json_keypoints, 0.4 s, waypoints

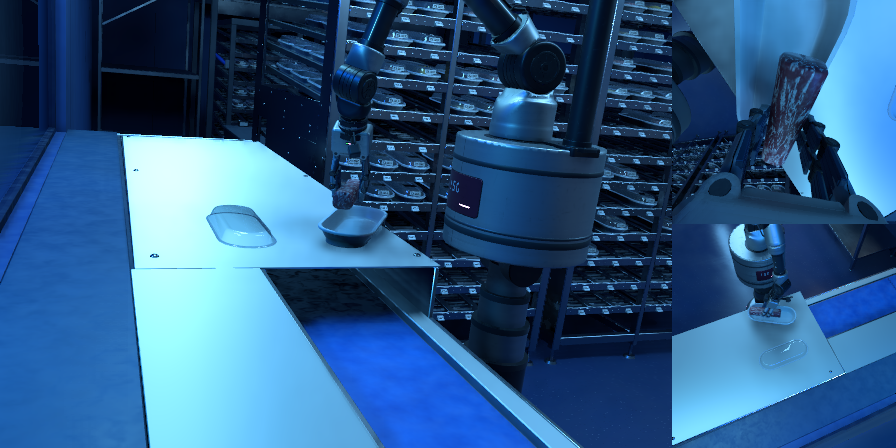R 397 -104 1002, -17 -32 -93, 88 -48 1, 48. Camera 935 1324 1285, -33 -91 -24, -94 31 10
{"arm": {"points": [416.9, -65.4, 1113.9, 367.0, -87.5, 1001.7, 426.9, -120.5, 1002.4]}}

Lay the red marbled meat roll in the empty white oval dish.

{"arm": {"points": [412.5, -30.0, 1102.1, 362.0, -49.7, 990.0, 419.0, -84.2, 990.2]}}
